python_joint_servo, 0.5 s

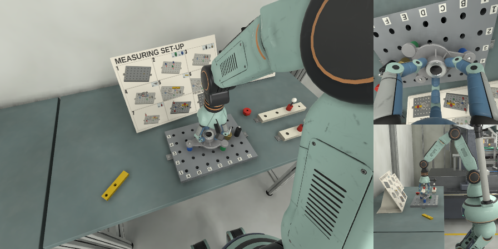R joints 1 10 121 0 41 -52, 380 -4 82, 1 0 -100, 63 78 0, 39, tips 0 -27 146, 24 14 146, -23 13 146. Torso joints 262. Base. Head -18 52. Camera 45 187 624, 59 -19 -79, -31 -95 0
arm.servo_j([0.012, 0.170, 2.109, 0.006, 0.709, -0.903])
arm.gripper.move(0.039)
arm.move_thumb(0.000, -0.027, 0.146)
arm.move_index(0.024, 0.014, 0.146)
arm.move_middle(-0.023, 0.013, 0.146)
torso.move(0.262)
base.move(0.000, 0.000, 0.000)
head.move(-0.311, 0.907)

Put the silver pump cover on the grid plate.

arm.servo_j([0.011, 0.170, 2.110, 0.003, 0.707, -0.900])
arm.gripper.move(0.055)
arm.move_thumb(0.000, -0.036, 0.147)
arm.move_index(0.031, 0.018, 0.147)
arm.move_middle(-0.032, 0.018, 0.146)
head.move(-0.308, 0.907)
